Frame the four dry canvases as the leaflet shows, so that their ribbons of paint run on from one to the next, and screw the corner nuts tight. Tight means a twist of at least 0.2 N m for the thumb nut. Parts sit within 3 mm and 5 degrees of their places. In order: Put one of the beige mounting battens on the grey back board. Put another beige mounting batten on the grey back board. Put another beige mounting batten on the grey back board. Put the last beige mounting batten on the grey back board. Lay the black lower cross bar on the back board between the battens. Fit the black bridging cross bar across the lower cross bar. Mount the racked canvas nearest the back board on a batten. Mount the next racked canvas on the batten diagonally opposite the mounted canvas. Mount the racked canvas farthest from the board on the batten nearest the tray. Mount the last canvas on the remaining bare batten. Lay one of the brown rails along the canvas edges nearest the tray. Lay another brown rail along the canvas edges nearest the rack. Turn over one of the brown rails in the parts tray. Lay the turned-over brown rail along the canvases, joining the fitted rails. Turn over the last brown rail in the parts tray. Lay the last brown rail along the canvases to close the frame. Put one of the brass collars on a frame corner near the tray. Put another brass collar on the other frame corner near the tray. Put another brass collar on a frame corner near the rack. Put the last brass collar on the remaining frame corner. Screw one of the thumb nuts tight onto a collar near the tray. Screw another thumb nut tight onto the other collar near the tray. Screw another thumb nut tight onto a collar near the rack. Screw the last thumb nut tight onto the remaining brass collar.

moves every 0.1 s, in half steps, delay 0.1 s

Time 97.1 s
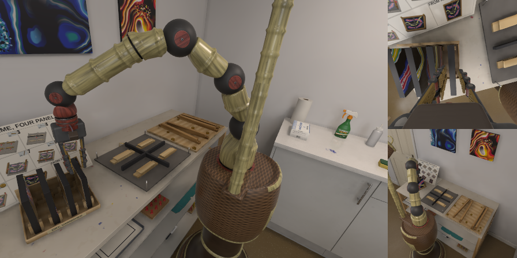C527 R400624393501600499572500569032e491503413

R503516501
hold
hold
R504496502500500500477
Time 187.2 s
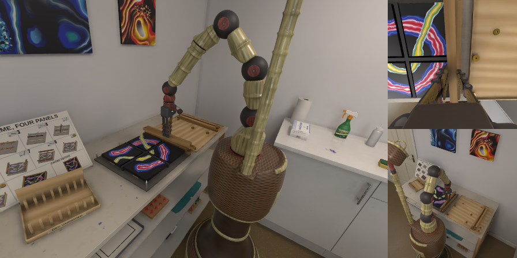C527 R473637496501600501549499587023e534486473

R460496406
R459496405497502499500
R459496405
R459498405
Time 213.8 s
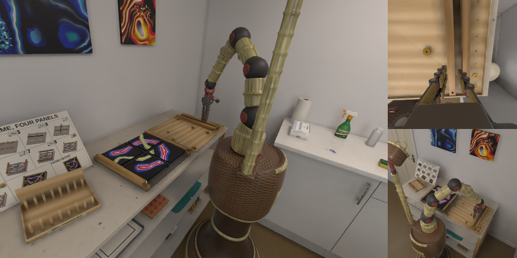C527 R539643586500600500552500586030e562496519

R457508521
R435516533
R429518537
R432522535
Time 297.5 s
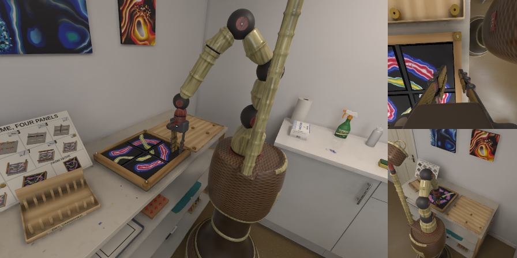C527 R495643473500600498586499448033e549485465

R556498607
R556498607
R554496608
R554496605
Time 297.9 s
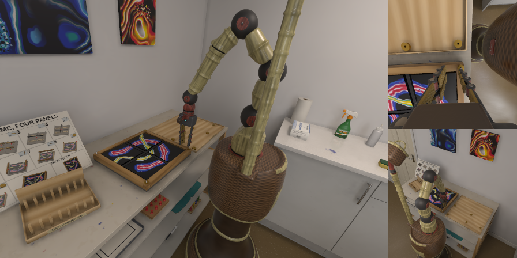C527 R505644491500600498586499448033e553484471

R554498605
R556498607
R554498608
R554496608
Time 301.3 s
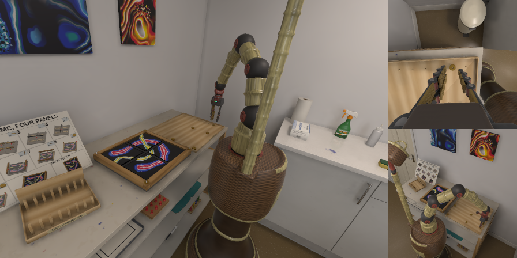C527 R560650599501600499586499448033e571504528

R502546499
R502538496
R501526497
R501510497
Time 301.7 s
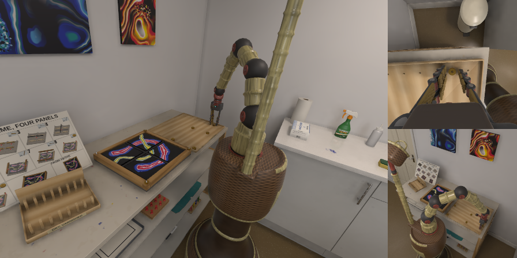C527 R560658599501600499586499448033e571508532

hold
hold
R501498497500498500477
hold
hold
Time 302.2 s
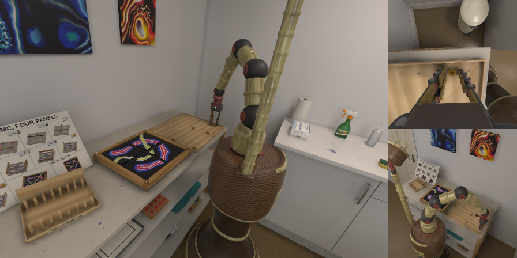C527 R560659599500600499586499449033e570509532

hold
hold
hold
hold
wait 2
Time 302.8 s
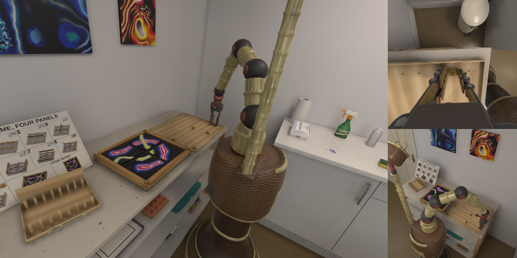C527 R559659599500600499586499449023e570509532

hold
hold
hold
hold
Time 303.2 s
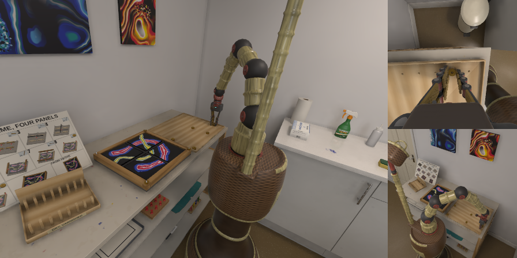C527 R560659599500600499586499449020e570509532

hold
R501470497
R499442496
R487414487
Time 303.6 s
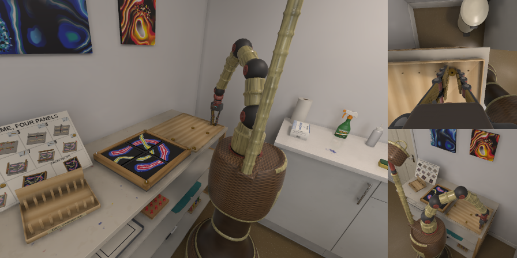C527 R560656599500600499586499449019e571509532

R469414470
R441440450
R420472433
R409496423
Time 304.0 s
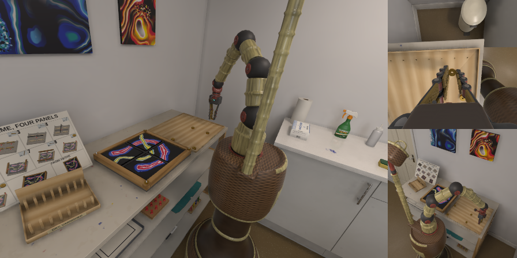C527 R549642590501600500586499449019e567498520

R408498424
R408498421
R410496420
R410496420
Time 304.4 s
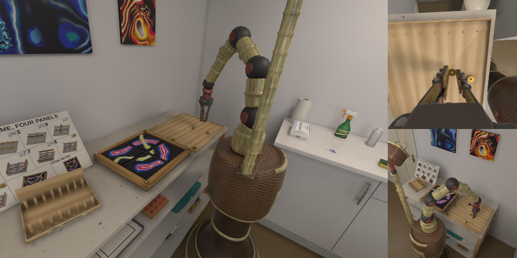C527 R531643575502600500586499449019e559495511

R408496421
R406498423
R406496423
R408496421
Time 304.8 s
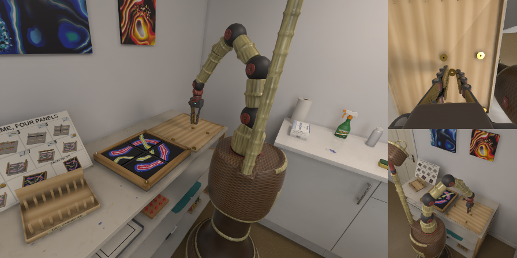C527 R513642561502600500586499449019e551494504

R410496420
R408498421
R408498421
R408498421
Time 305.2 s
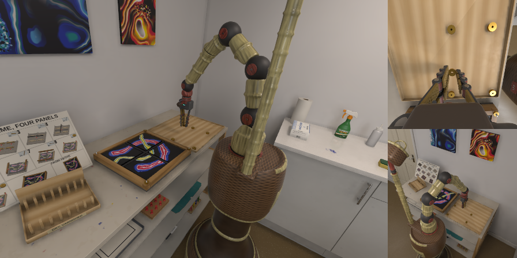C527 R497642547502600500586499449019e545493499

R408498421
R408496421
R409496423
R408496424
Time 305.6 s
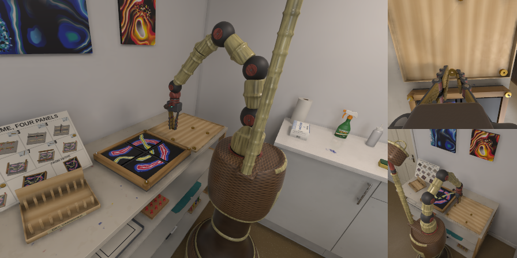C527 R478642532502600500586499449019e536495492

R408498424
R408496424
R410498425
R410496425
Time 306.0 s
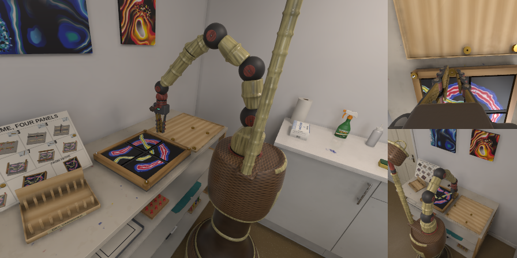C527 R457642515502600500586499449019e524498484

R410496425
R409496423
R410498425
R410498425
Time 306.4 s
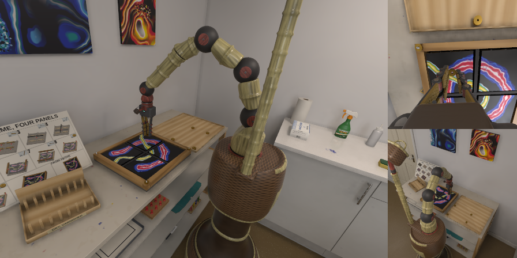C527 R439642500502600500586499449019e514503477

R410496425
R412496424
R410494425
R411496426
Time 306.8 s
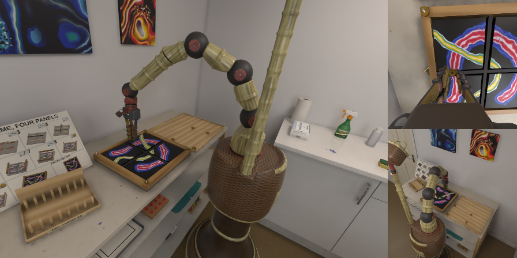C527 R423642487502600500586499449019e506508472

R411496426
R413498425
R413496425
R414496427
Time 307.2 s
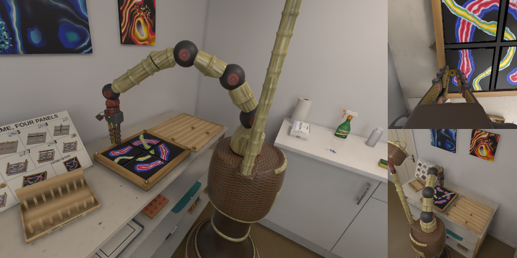C527 R405642472502600500586498449019e496518465

R420494433
R438496445
R456496462
R479496483
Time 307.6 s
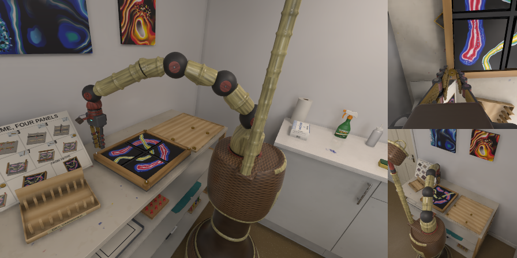C527 R388642459502600500586499449019e485531458

Re483510497
hold
hold
hold
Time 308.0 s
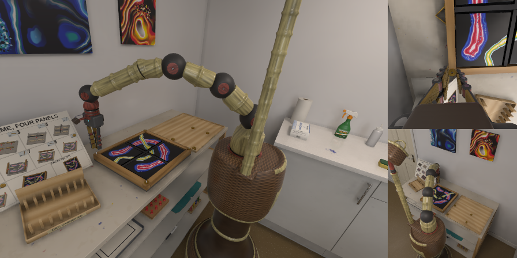C527 R387642458501600500586499449019e484531457

hold
hold
R506494501
hold
hold
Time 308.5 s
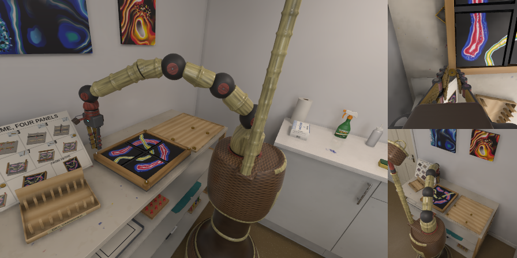C527 R387642458501600500586499449019e485531457

R504496502
hold
hold
R498500489
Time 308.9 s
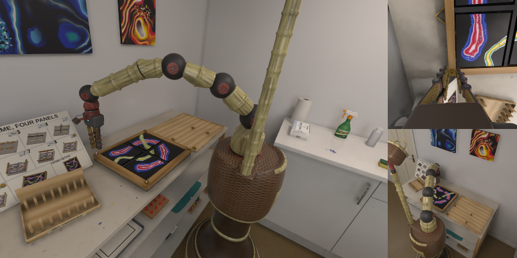C527 R387642458501600500586499449019e484531458

R491506479
R492510481
R497512492
R504512499
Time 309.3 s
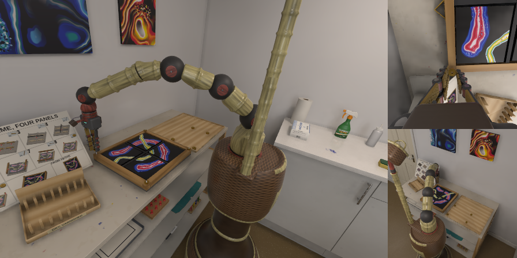C527 R385644455501600500586499449019e483534456

R506508501
R504504502
R503502501
hold
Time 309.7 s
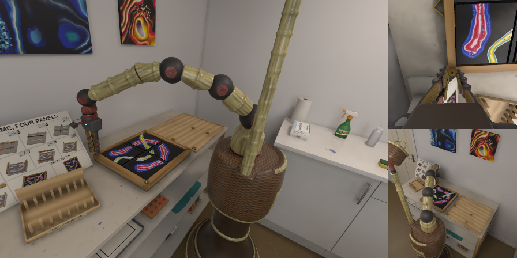C527 R386646455501600500586499449019e483535456

R503498501
R504496502
R505498504
hold
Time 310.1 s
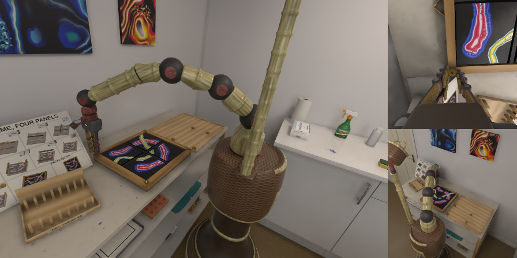C527 R385647455501600500586499449019e482535456

R503498501
R503500501
R504502499
hold
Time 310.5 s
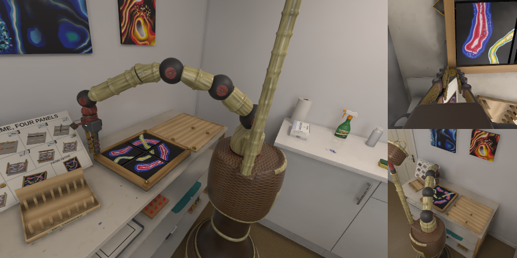C527 R386648455501600500586499449019e482536456

hold
R503494501
hold
hold
R503504501
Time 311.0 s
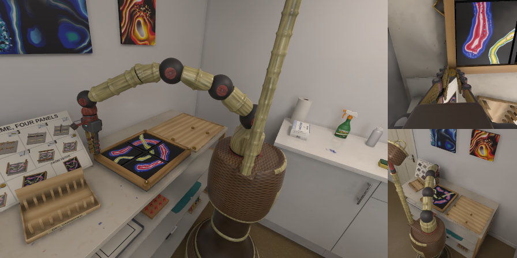C527 R386648455501600500586499449019e482536456

R503510501500500500514
R503508501500500500511
R503500501
hold
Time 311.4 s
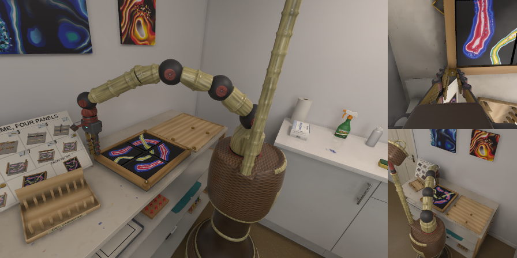C527 R385649455501600500586499449025e482537456

hold
hold
R506492501500500500507
R509472506
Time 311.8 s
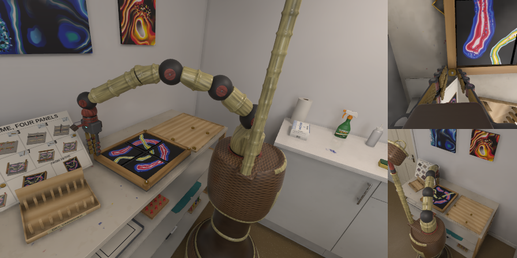C527 R385649455501600500586499449030e482537456

R516450513501498502500
R537448531501484502500
R560464552500466500500
R578484571500454500500
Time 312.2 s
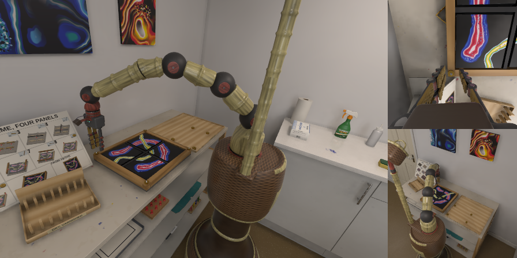C527 R390642459501600501589500455038e485530457

R585492578500450500500
R589498581500448500500
R590496582502448499500
R590496582502450499500
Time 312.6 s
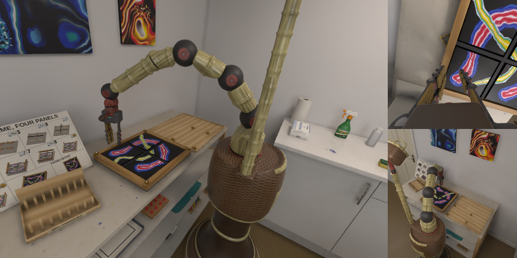C527 R409641477500600500600500493038e497514467

R590496580501450497500
R591496581501450497500
R590496582502450499500
R590496582502450499500
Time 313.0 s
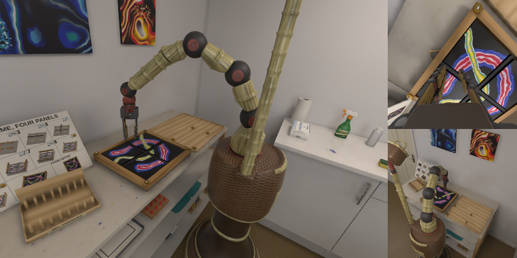C527 R424641491500600500597500523038e505508472

R590496582502448499500
R590496582502448499500
R590496582502450499500
R590498582501450497500
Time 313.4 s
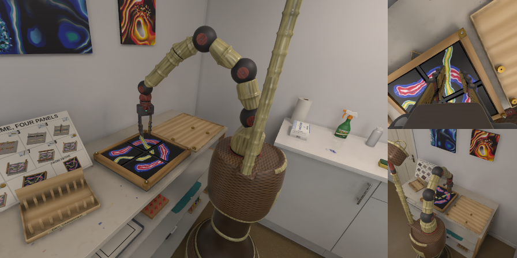C527 R444641509499600500581501559038e517500482

R590496582501448497500
R590498582502448499500
R590496582502450499500
R591496581502450499500
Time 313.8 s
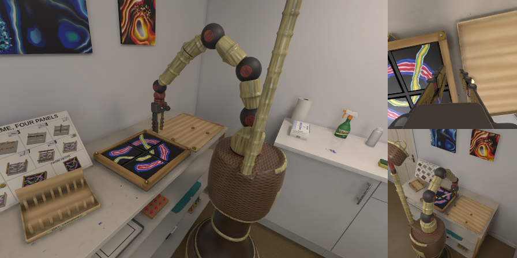C527 R459641523499600500559501581038e524498487

R590496582502450499500
R590498582502448499500
R590498582502448499500
R590496582502450499500
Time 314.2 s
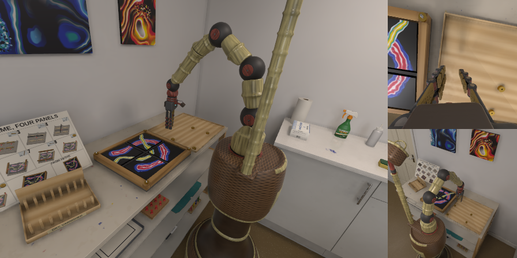C527 R479641541499600499523501597038e535495496

R590496582502450499500
R590496582502450496500
R590498582502448496500
R590498582502448499500
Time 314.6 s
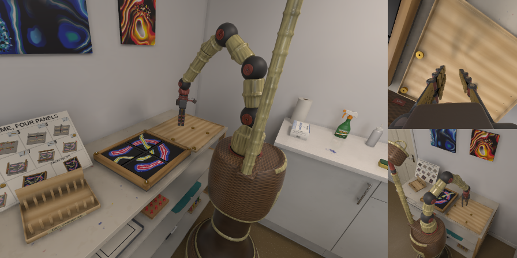C527 R497641558500600499488501599038e543495504

R589498581502450499500
R582498575502454499500
R570502564503458498500
R546516542503472498500
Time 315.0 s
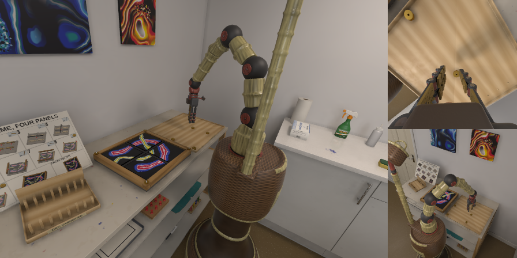C527 R511642571499600498460501591038e549496510

R523528521
R505522504501496497500
R500508500
Re492494510
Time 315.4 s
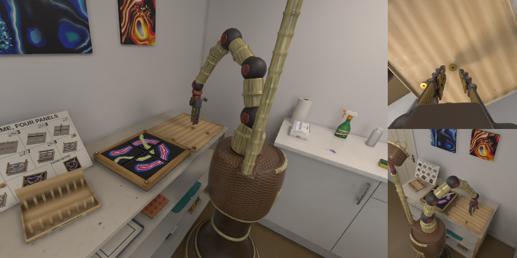C527 R516646575501600499451502587038e550499515

hold
hold
hold
hold
hold
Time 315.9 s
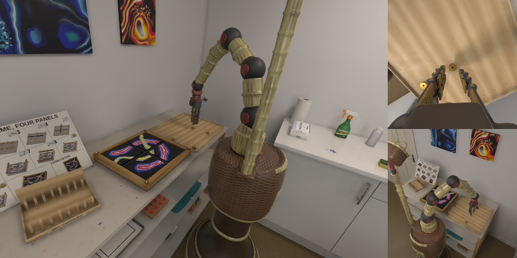C527 R516646575501600499451501587038e550498515

R499496496
R498496494
hold
hold
hold
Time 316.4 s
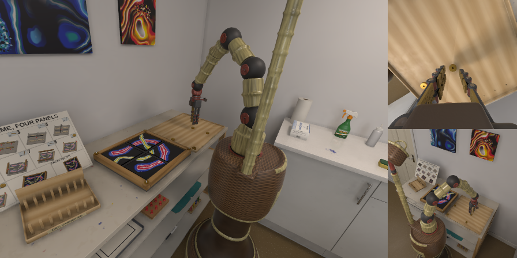C527 R516646575501600499451501587038e550498515

R502514499501502502500
R500532500
R501546497502502499500
R499544498
R501538494
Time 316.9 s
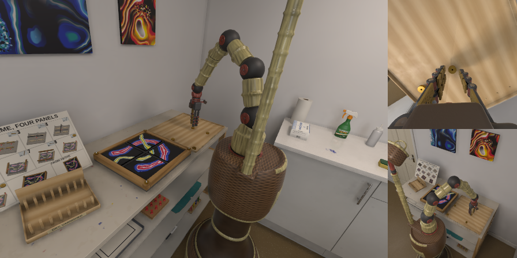C527 R515652576501600500452501588038e548501518

R501524497
R501510497
hold
hold
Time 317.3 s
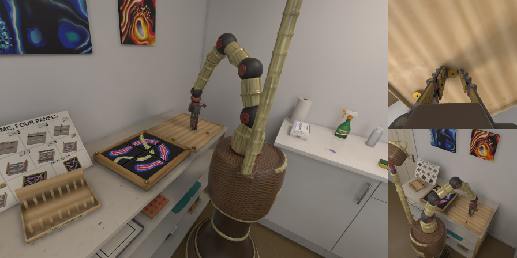C527 R515658575501600500452501588038e546505520

R501496497501500502477
hold
hold
hold
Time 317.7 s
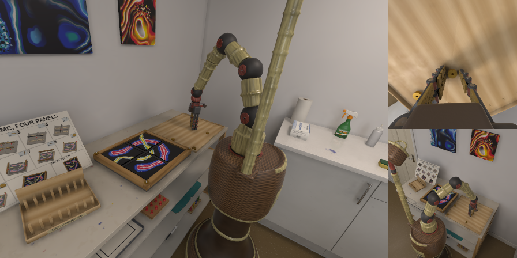C527 R515658575500600500452500588036e547505520

hold
hold
hold
hold
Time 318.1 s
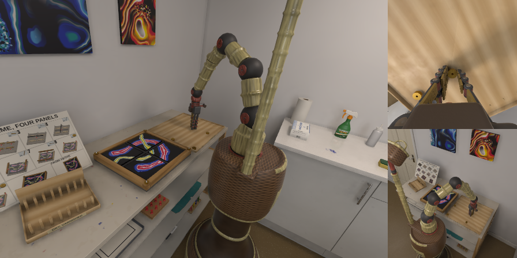C527 R515658575500600500452500588025e547505520

hold
hold
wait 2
R501470497
R502442496
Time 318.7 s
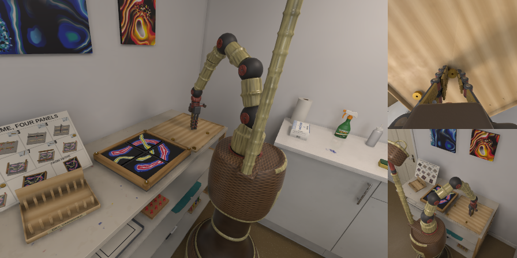C527 R515658575500600500452500588024e547504520

R501414490500496500500
R501410473499490498500
R499432451499472498500
R496466424499454498500
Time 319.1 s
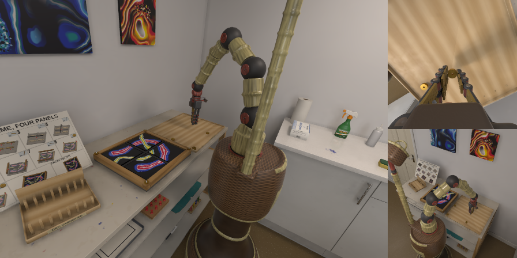C527 R516645573500600501450500586024e551496513

R495490401500438500500
R495494386500430500500
R498494380498428501500
R497494378497428499500e501474447
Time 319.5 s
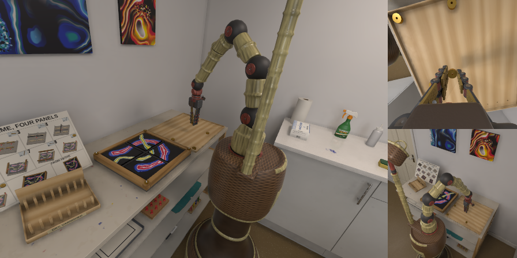C527 R515641556501600501421500561024e552490501

R497496378497428499500
R495496379497426499500
R497498378497426499500
R497496378497428499500
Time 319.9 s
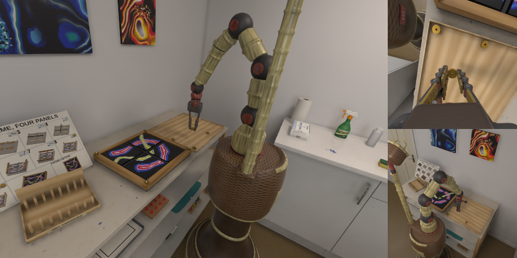C527 R514640529501600501400501508024e554483485

R498496380497428499500
R496496381496428501500
R497496385496430501500
R496496391496434501500
